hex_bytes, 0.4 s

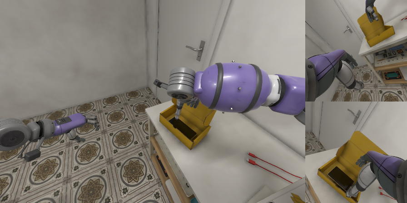R 135 361 351, 1 100 2, 67 -2 74, 87, tips 15 -4 124, 21 98 126, 4 98 125, -13 98 121. L -266 425 277, 17 97 20, -61 26 -75, 56, tips 15 -12 125, 21 -82 125, 4 -83 126, -13 -82 122. Base. Camera 1314, 0 67 75, 100 0 0

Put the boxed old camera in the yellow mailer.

76E6493BB7978084BA1728008008008008008008008008008008008008008008008008008006AE800800800800800800800800800800800800800800800
